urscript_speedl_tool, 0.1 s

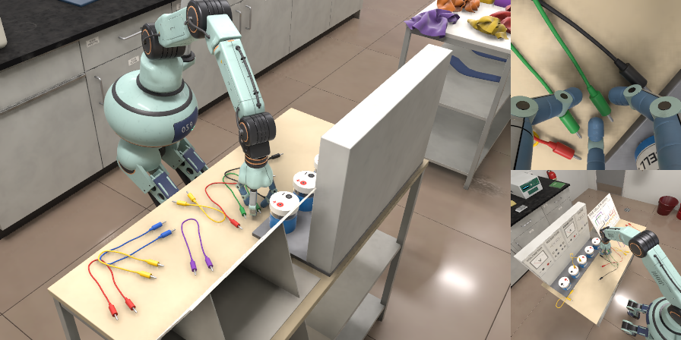R 21 969 1097, 0 100 0, 79 0 -62, 33, tips 0 -25 146, 21 11 146, -21 12 146. Base. Camera 984, 1 61 79, 100 -2 0

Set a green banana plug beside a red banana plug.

speedl(in_tool([0.000, 0.000, 0.005, 0.00, 0.00, 0.00]), a=5)
rq_move(208)
set_thumb([0.000, 0.020, 0.000])
set_index([-0.021, -0.015, -0.005])
set_middle([0.024, -0.015, -0.005])
set_base([0.000, 0.000, 0.00])
